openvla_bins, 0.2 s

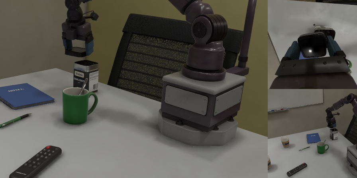R -205 -151 1448, 3 85 53, 91 20 -37, 81. Camera 479, 7 -95 -31

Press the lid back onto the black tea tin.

146 135 121 124 153 137 193
